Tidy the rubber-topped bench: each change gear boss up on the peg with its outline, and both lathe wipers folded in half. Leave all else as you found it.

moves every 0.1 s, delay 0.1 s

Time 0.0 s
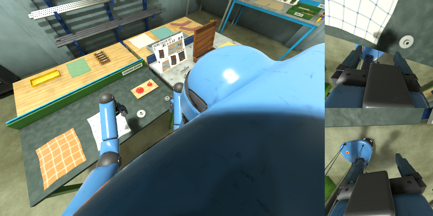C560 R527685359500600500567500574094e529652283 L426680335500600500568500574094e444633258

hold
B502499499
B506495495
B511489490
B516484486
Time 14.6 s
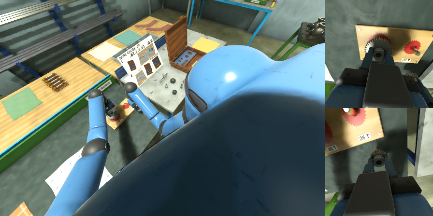C560 R455682357500600500568500574033e509648303 L407684345501600500568500574034e433620269

L501501499
L501502499
L501503500
L501502500
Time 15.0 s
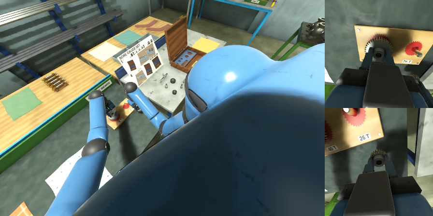C560 R455682356500600500568500574033e509648303 L407686344500600500568500574034e433620269

L501502499
L501502499
L501503499
L501503499
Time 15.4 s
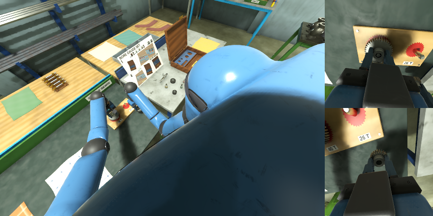C560 R455682357500600500568500574033e509648303 L407689344500600500568500574034e433619269

L500502499
L500502499
L500502500
L500502500
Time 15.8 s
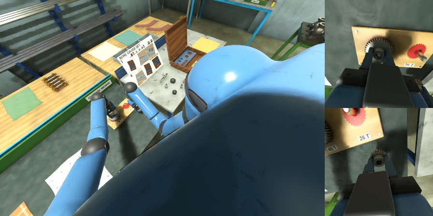C560 R455682356500600500568500574033e509648303 L407691344501600500568500574034e433619270

hold
L500501499
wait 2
L500498499
hold
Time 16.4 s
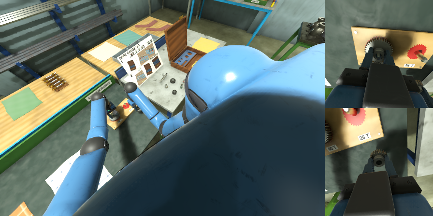C560 R454682357500600500568500574033e509648303 L407692345501600500568500574034e432618271

hold
hold
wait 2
L501499499500500500518
hold
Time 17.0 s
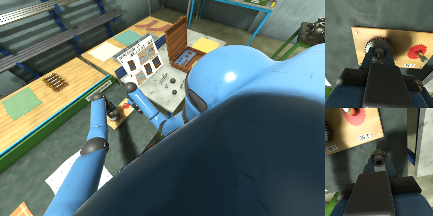C560 R455682357500600500568500574033e509648303 L407691345501600500568500574034e432618270

hold
hold
hold
hold
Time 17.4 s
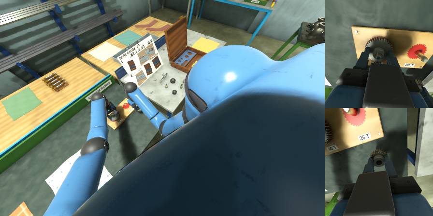C560 R454682357500600500568500574033e509648303 L407691345501600500568500574052e432618270

L500498500
L499495500
L499489500
L500483499
L501479499
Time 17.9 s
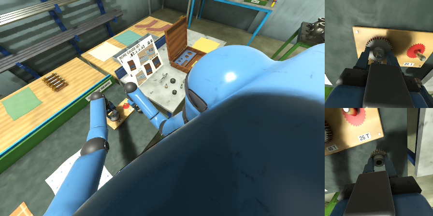C560 R455682357500600500568500574033e509648303 L407689345501600500568500574052e432619270

L501478499
L501483499
hold
L501499500
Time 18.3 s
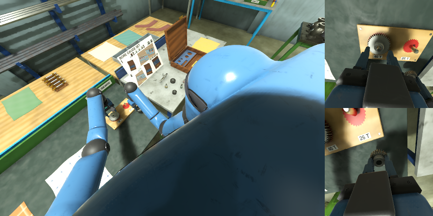C560 R454682357500600500568500574033e509648303 L407680344501600500568500574052e433620269

hold
L500499500
hold
hold
L498499498500504500500
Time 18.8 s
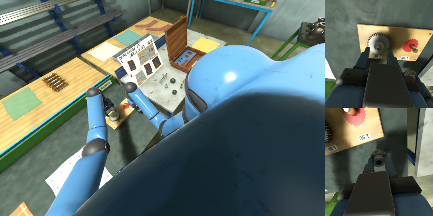C560 R454682357500600500568500574033e509648303 L407680345501600500568500574052e433620269

L496498497500508500500
L495497495500510500500
L494496494500512500500
L492494493501512500500
